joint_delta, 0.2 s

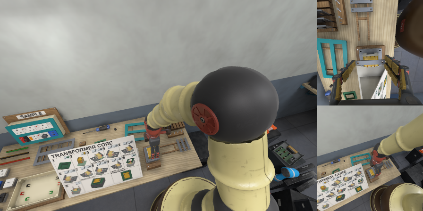R joints -19 0 23 127 6 28 -78, 379 136 905, 0 5 -100, -100 -3 0, 95. Torso joints 180. Base. Camera 52 175 1669, 64 -15 -75, -22 -97 0

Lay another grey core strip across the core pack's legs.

R464510503489513494523496 B500500500
